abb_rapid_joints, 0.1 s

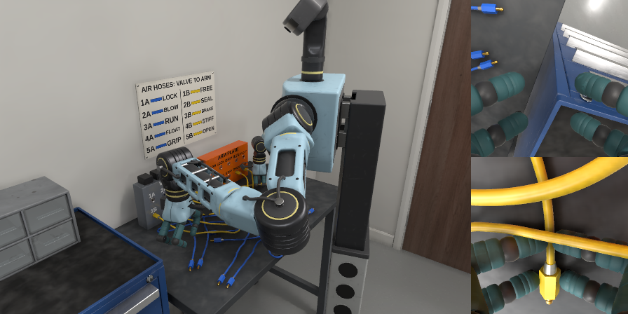R joints -1 71 -41 101 58 -56 97, 317 -395 811, 0 0 -100, 35 -94 0, 2, tips 19 -9 108, 19 10 108, -19 16 108, -19 -16 108. L joints -39 64 33 135 69 -97 -62, 301 372 1030, 0 0 -100, 0 100 0, 34, tips 19 25 110, 19 -25 109, -19 -25 109, -19 25 110. Torso joints 832. Base. Camera -79 995 1549, 32 -87 -37, -94 -34 -2
T_ROB_R: MoveAbsJ [-0.6,70.9,-41.0,100.7,58.1,-56.1,97.3], vmax, fine, tool0;
T_ROB_R: g_MoveTo 2.1;
T_ROB_R: Set_thumb [18.6,-8.5,108.3];
T_ROB_R: Set_index [18.6,9.8,108.3];
T_ROB_R: Set_middle [-18.6,15.5,107.9];
T_ROB_R: Set_ring [-18.6,-15.8,107.8];
T_ROB_L: MoveAbsJ [-39.4,64.2,32.7,134.8,69.2,-97.0,-61.9], vmax, fine, tool0;
T_ROB_L: g_MoveTo 34.0;
T_ROB_L: Set_thumb [18.6,25.1,109.6];
T_ROB_L: Set_index [18.6,-25.1,109.4];
T_ROB_L: Set_middle [-18.6,-25.1,109.4];
T_ROB_L: Set_ring [-18.6,25.1,109.5];
Set_torso [831.6];
Set_base [0.0,0.0,0.0];

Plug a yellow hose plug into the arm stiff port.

T_ROB_R: MoveAbsJ [-0.4,70.4,-41.2,99.8,58.3,-56.3,96.4], vmax, fine, tool0;
T_ROB_R: g_MoveTo 0.0;
T_ROB_R: Set_thumb [18.6,-7.1,107.3];
T_ROB_R: Set_index [18.6,6.3,106.2];
T_ROB_R: Set_middle [-18.6,11.5,106.4];
T_ROB_R: Set_ring [-18.6,-12.2,106.4];
T_ROB_L: MoveAbsJ [-39.1,64.6,32.4,134.8,69.4,-97.0,-61.5], vmax, fine, tool0;
T_ROB_L: g_MoveTo 34.5;
T_ROB_L: Set_thumb [18.6,25.6,109.5];
T_ROB_L: Set_index [18.6,-25.5,109.5];
T_ROB_L: Set_middle [-18.6,-25.8,109.8];
T_ROB_L: Set_ring [-18.6,25.7,109.8];
Set_base [0.0,-0.1,0.0];
